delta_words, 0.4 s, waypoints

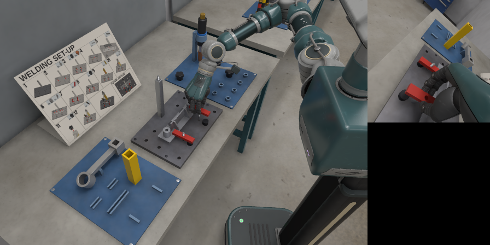R 65 781 746, 0 100 0, -53 1 -85, 15, tips 15 30 124, 24 60 125, 6 60 125, -10 42 56, -22 42 51. Base. Camera 860, 0 76 65, 100 -1 0

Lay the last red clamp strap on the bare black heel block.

R left 1 down 4 near 2 tipnear 1 cw 1 close 14t502520493i498489496m499490496r500500500l500500500
